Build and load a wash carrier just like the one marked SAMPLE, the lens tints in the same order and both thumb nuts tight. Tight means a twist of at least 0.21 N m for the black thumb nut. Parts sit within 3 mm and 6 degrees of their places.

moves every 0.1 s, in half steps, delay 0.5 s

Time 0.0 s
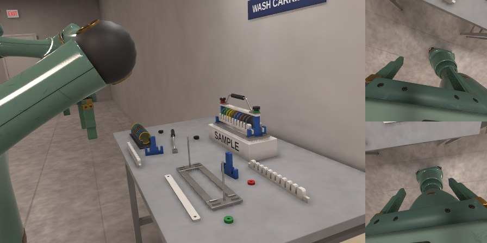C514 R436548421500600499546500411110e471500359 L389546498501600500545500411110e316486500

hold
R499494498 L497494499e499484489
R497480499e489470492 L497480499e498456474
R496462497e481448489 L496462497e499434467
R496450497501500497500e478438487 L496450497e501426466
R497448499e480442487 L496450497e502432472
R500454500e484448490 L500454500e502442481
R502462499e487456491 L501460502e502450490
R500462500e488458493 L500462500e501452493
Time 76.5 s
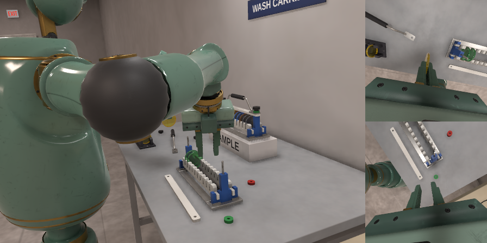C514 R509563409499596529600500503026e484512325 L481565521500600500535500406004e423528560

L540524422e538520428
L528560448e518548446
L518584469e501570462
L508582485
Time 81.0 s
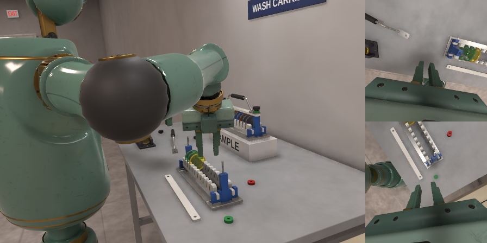C514 R509563408499596530600501503026e484512325 L477571522502600500535499406014e419534561

L433522604
L439520597503498501500
L452516575
L469510551
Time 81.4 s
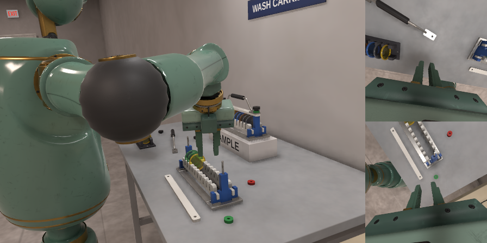C514 R509563409499596530600500503026e484512325 L463576545502600500536499407014e395537569

L484504526
hold
hold
L500502500
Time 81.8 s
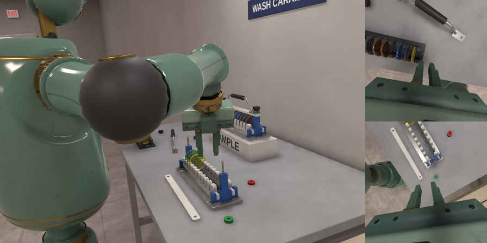C514 R509563409499596529600500503026e484512325 L449581568501600500536500407014e376535571

L500518500
L500538500499502503500
L499550498e503530492
L499552498
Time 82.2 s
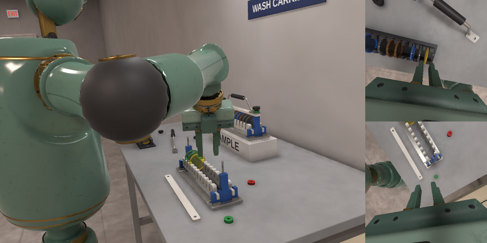C514 R509563408499596529600500503026e484512325 L444582575501600501536500407014e372534570

L500546500
L500536500
L499520498
hold
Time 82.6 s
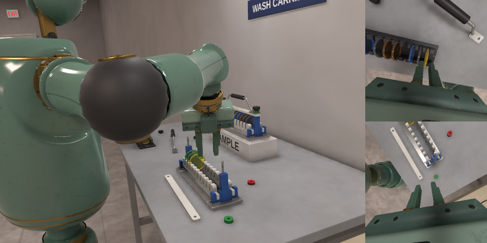C514 R509563408499596529600500503026e484512325 L445588575500600500535500407014e372536570

L500500500
L500500500500500500486
hold
hold
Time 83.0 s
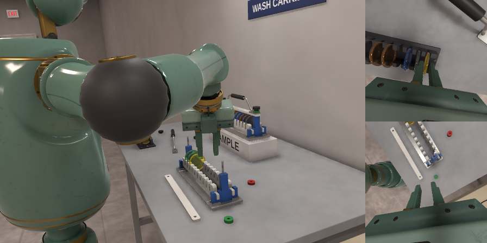C514 R509563409499596529600500503026e484513325 L444597575500600500535500407014e373541568

hold
L499496498
L499480498
L500460500
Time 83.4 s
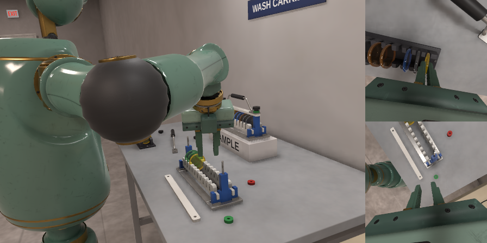C514 R509563409499596529600500503026e484513325 L445597575500600501536501407004e373541568

L500444500
L498436501
L498444501
L500458500
L500478500
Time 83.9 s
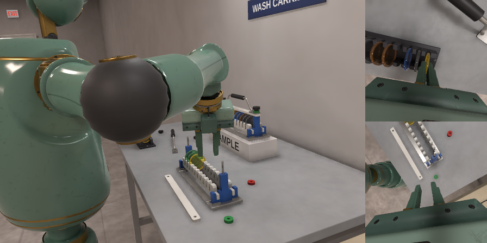C514 R509563409499596529600500503026e484513325 L445595575500600501535501406004e372541568

L500492500
hold
hold
L513494480
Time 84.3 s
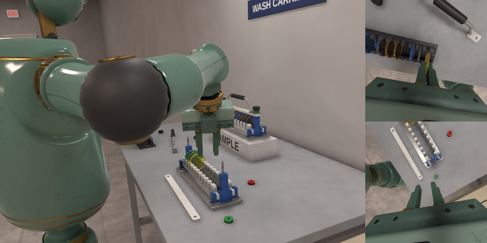C514 R509563408499596529600500503026e484513325 L444583575500600501535500406004e372535570

L525488456
L541480429
L553474409
L561472398
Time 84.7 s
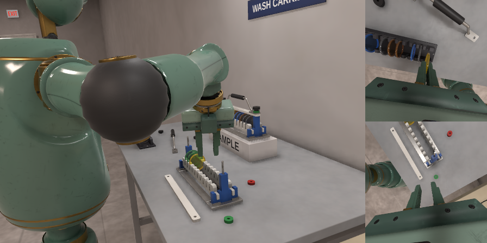C514 R509563409499596529600500503026e484513325 L444581575500600500535500407004e373534571

L565470392e593502490
L566470389499500498500e599498484
L564470390e603488478
L563470393e604482471
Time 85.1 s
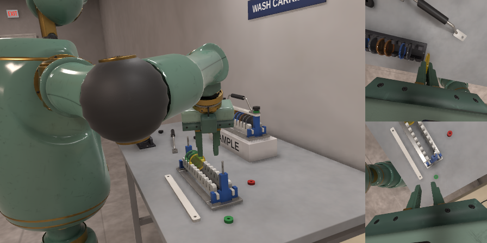C514 R509563409499596529600500503026e484513325 L451578564500600501536501407004e378535571

L565468392e607480460
L564470390
L564470390499502498500
L564470390
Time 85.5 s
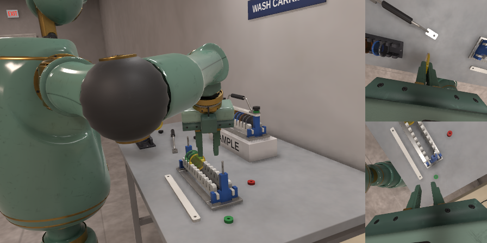C514 R509563408499596529600500503026e484512325 L465572541500600501536501407004e398535569

L564472390e591476426
L566476389e585484415
L566486389e576490406
L565510392e565508401
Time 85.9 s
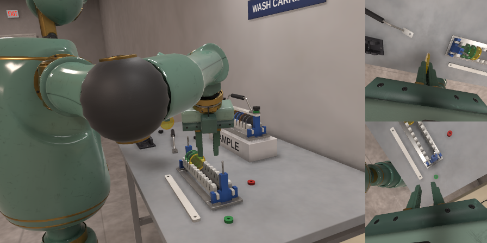C514 R509563409499596529600500503026e484512325 L479566518500600501535501407004e421530561

L559534399e551530401
L546566421
L533586446
L517582471
